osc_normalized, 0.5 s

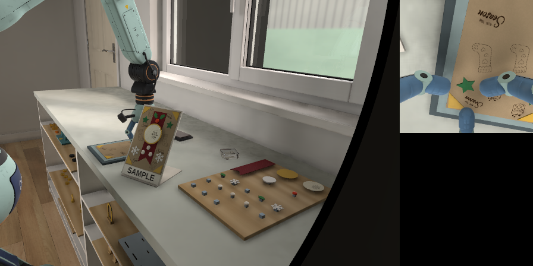R 435 110 22, 0 0 -100, 26 96 0, 35, tips 0 -27 134, 21 12 133, -22 13 133. Base. Camera 60 -740 373, 55 78 -31, 83 -56 4

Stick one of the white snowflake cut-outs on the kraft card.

[0.509, -0.204, 0.146, 0.002, 0.005, -0.067, 0.44, 0.000, 0.030, -0.003, -0.024, -0.014, 0.000, 0.021, -0.015, 0.001, 0.000, 0.000, 0.000]
